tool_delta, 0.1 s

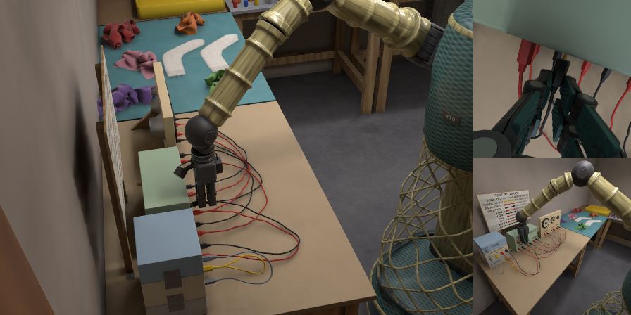R -120 1066 1260, 0 100 1, -24 -1 97, 13. Base. Camera 1193, -2 59 81, 100 3 0

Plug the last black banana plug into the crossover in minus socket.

R506501500500501500493 B500500500
